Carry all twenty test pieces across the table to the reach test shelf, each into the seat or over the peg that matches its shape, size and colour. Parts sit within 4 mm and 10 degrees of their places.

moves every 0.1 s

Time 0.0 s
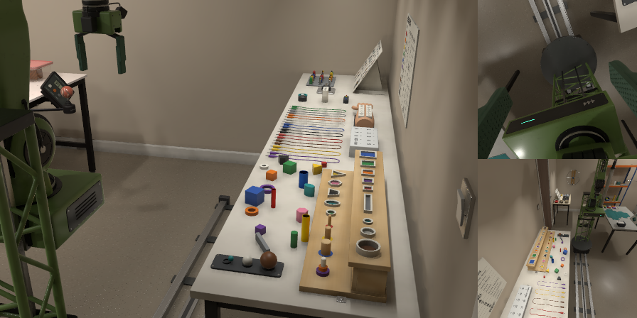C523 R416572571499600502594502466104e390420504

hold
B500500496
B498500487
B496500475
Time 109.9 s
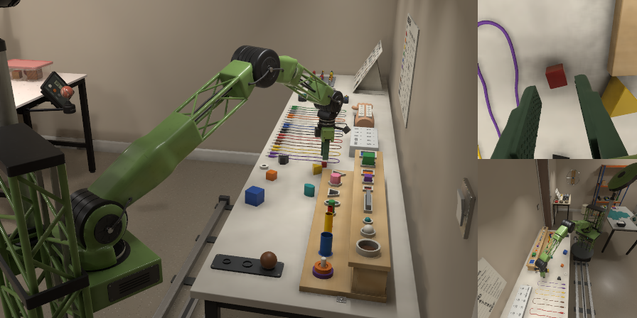C523 R589699728501600501499501400035e516587653

hold
hold
hold
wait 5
R501507500500499500500
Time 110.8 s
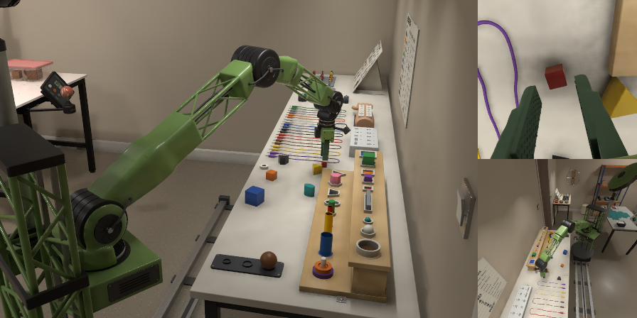C523 R589700727501600502499502400035e516587653

R502514500
R501516500
R500512500
R500509501
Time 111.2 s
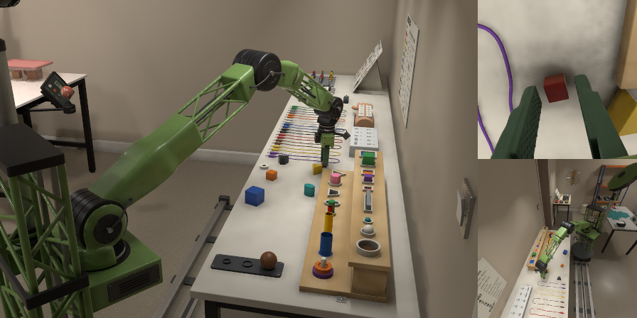C523 R589706727501600501500501400035e517590654

R500507501
R500503500
hold
R500500500500500500476
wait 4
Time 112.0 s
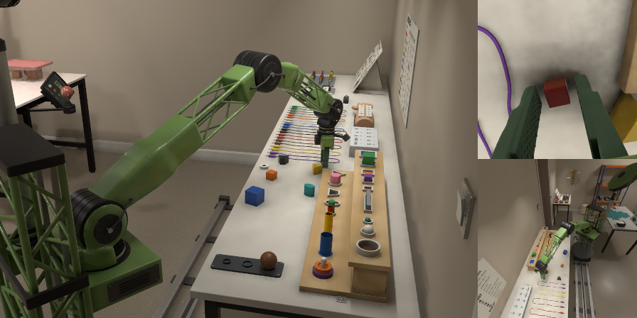C523 R589707728501600501500501400035e518592655

hold
hold
hold
hold
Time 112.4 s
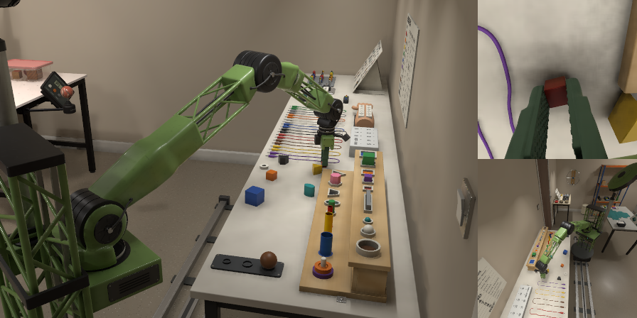C523 R589707728501600501500501400019e518592655

hold
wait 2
R501493500
R501485498
R502476487
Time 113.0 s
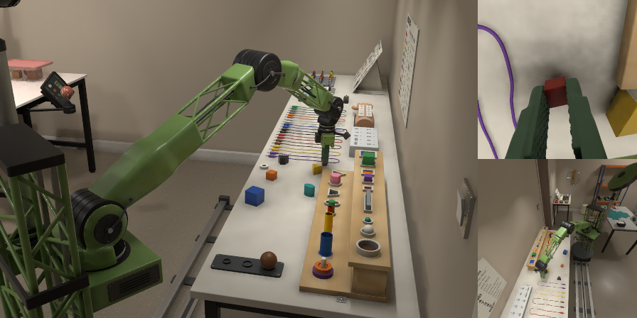C523 R589704727501600501500501400019e517590654

R503473474
R506473463500502500500
R507477456500503500500
R507480453500503500500
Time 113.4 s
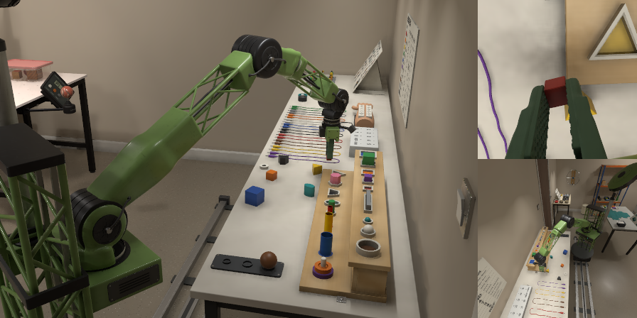C523 R592693712502600502498502400019e517576643

R507481452500503500500
R507483452499503500500
R507483451499503501500
R507482451500504501500
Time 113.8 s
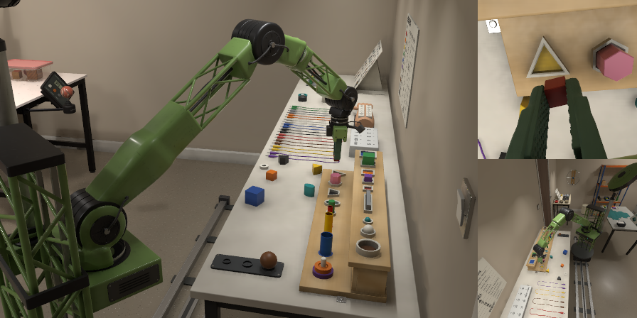C523 R595685691502600502493502400019e517563629

R508483451500504500500
R508484452499503500500
R508483452499503500500
R507483451500503500500
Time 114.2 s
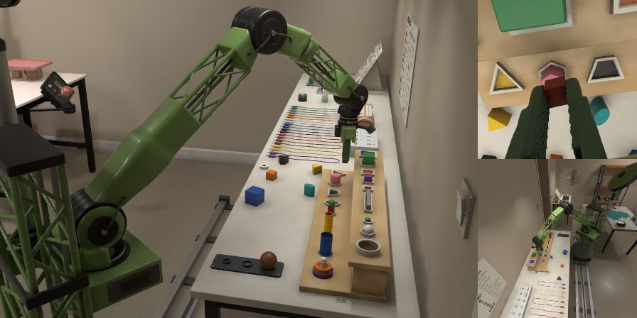C523 R598677669502600502488502401019e517552615

R507483451500503500500
R508483451500503500500
R507484451499503500500
R507485450499503500500
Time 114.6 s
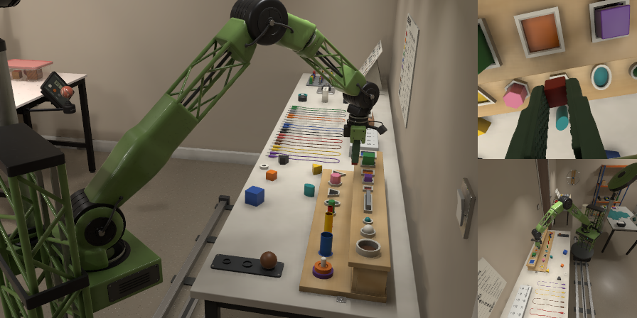C523 R601670647502600502483502401019e517544601

R508489450500504501500
R508493449500504501500
R507499452
R506509462499501500500
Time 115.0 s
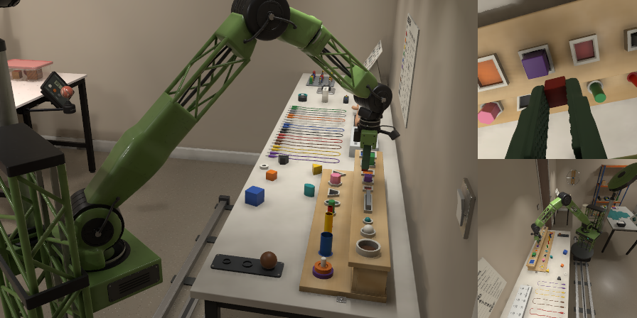C523 R604667628501600502479502402019e517539588

R504517473
R503518486
R500513495500501500500
R500507499
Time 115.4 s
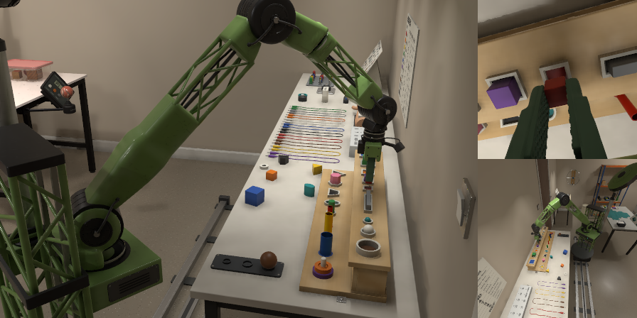C523 R606674618501600501477502403019e521541585

R500503500
hold
hold
R501505500500499500500
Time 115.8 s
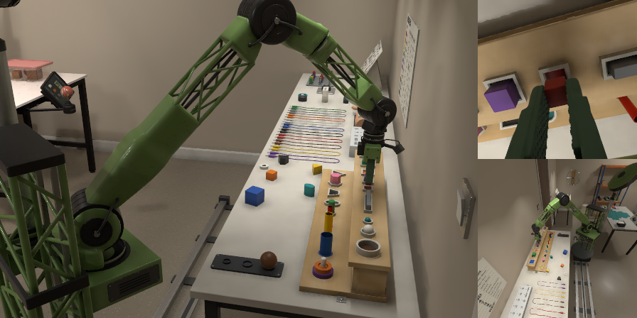C523 R606674617501600501477502403019e521541585

R501510500
R500511500
R500508500
R500506500
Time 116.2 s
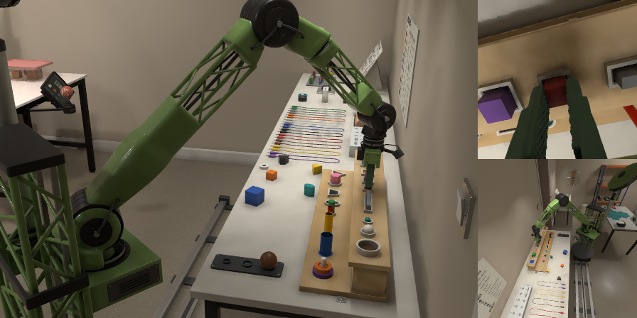C523 R606679617501600501478502402019e523543586

R500505500
hold
hold
R500501500500500501514
R500501500500500501510
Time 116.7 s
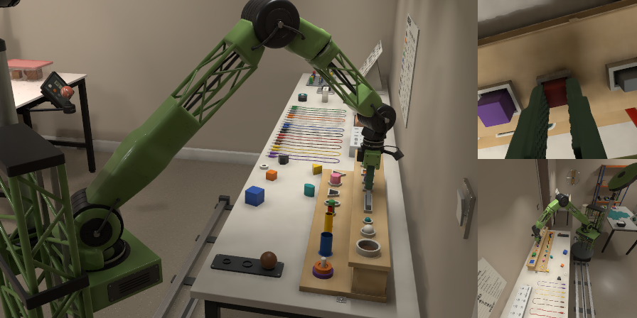C523 R606680617501600501478502402019e523544586

hold
hold
hold
hold
R499491501
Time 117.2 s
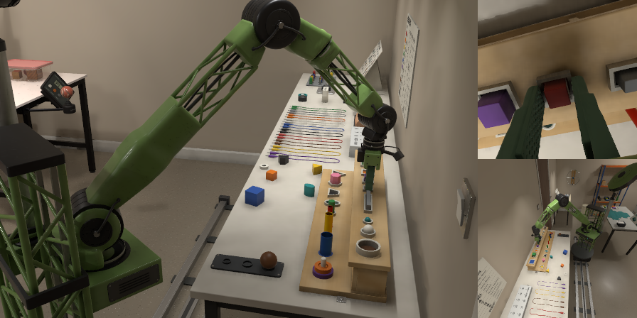C523 R606680617500600501478502402029e524544586

R497483503500500500503
R489479511500502499500
R481481521500505500509
R472490532500509500500
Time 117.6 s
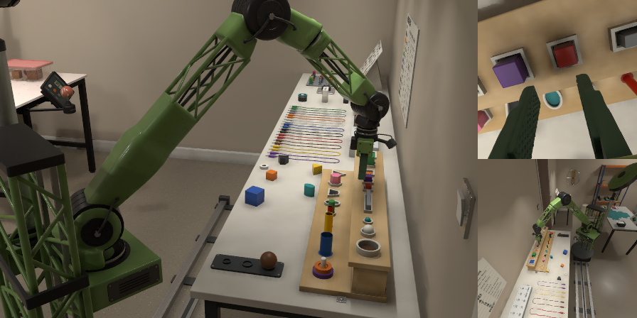C523 R600671624501600502473502404038e517539588

R467501537500511500503
R465509539500512500500
R465513539500513500500
R465516540500512500500
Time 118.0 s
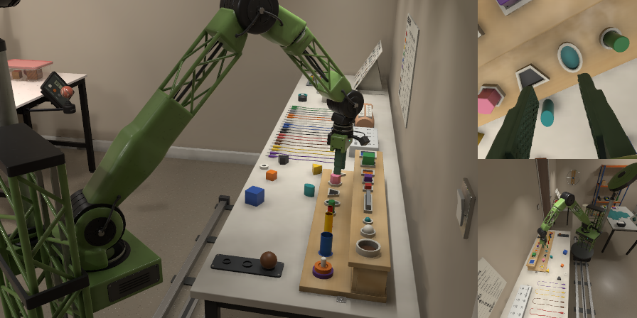C523 R584676642502600501455502411041e510537598

R465518540500512500500
R466521539500513500500
R468523536500512500500
R474526529500509500500
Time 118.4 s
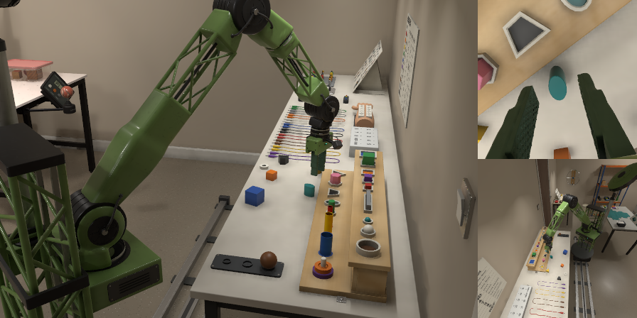C523 R570685658502600500439501420041e505539611

R481527522501506500500
R489523513501504500500
R495515505
R499507502
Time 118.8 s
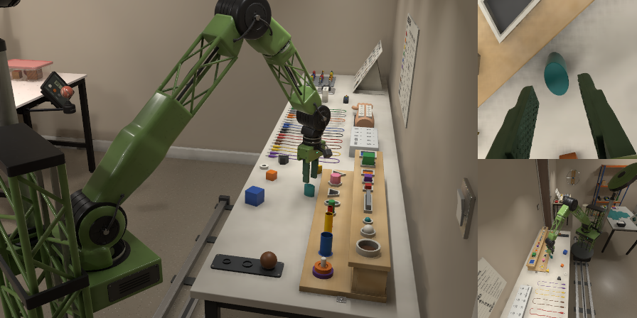C523 R566694663502600500435502424041e506543617

hold
R500500500
hold
R500501500
R500508500
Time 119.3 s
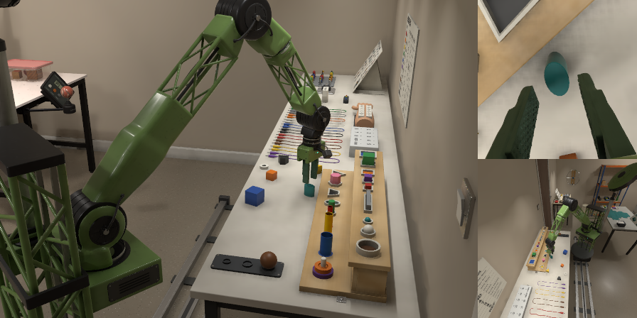C523 R566694663503600501436502423041e506544618

R500517499
R500523499
R500523500
R500516500
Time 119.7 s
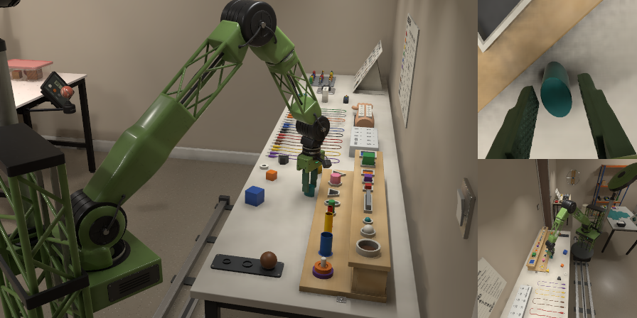C523 R566704663502600501436502423041e510549620

R500509500
hold
R500501500
R500500500500500500476
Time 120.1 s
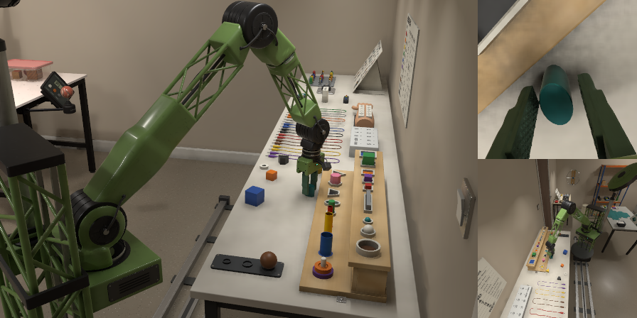C523 R566705663503600501436502423041e511550621

hold
hold
hold
hold
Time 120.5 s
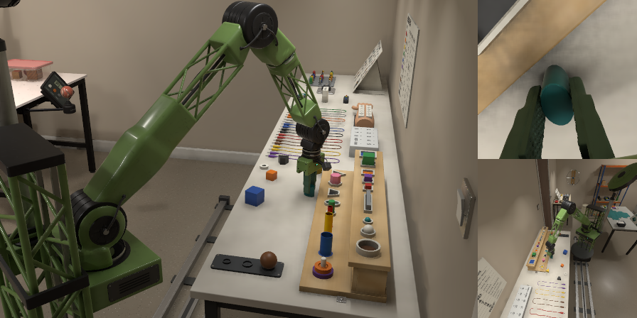C523 R566705663502600501436502423024e511550621

hold
R501500500500500500491
hold
R500500500
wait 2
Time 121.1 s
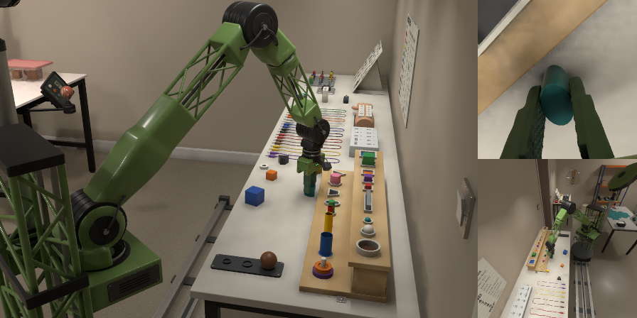C523 R566705663502600501436502423024e511550621

R500492500
R501484499500499500500
R505476492500494500500
R510474484500489500500
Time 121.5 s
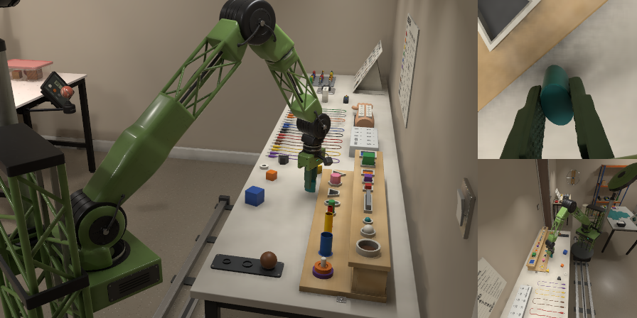C523 R567699662503600501439502421024e509547618

R515477475500486500500
R519485469500484501500
R521493466499483501500
R521496466499483500500
